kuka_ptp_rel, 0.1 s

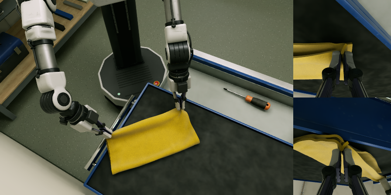R joints 114 6 55 35 -49 -93, 777 -211 1018, 29 45 -84, -90 42 -9, 3. L joints 122 -19 68 10 -30 6, 746 72 1006, 40 -4 -92, 9 100 -1, 4. Torso joints 700. Camera 1087 -117 1766, -47 9 -88, 28 96 -5

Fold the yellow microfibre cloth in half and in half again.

R: PTP_REL {A1 -0.41, A2 -0.53, A3 -0.69, A4 0.10, A5 -0.06, A6 0.52}
R: GRIP(0.0)
L: PTP_REL {A1 -0.11, A2 0.55, A3 0.31, A4 -0.08, A5 0.38, A6 -0.51}
L: GRIP(0.0)
